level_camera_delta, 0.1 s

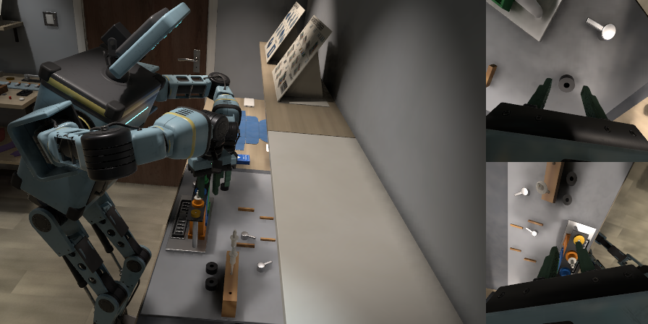R -49 600 937, 0 100 1, -87 1 -49, 33. L -10 776 1310, 0 100 -1, -39 1 92, 57. Base. Camera 831, 4 47 88, 100 -8 0

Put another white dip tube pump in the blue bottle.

R525510455500500500500 B500500500
